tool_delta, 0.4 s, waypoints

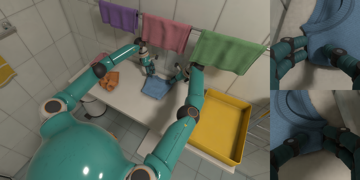R 226 778 665, -38 87 32, 75 9 66, 22, tips 0 -20 146, 12 19 147, -12 19 146. L 99 777 736, 36 91 -22, -27 -13 -96, 22, tips 0 20 145, 12 -18 147, -12 -19 146. Base. Camera 1667, -2 79 61, 100 2 0

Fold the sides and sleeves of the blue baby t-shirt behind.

R496500508500500499499t500500499i500500500m500500500 L496499508500500500501t500500500i500500500m500500500 B500500500
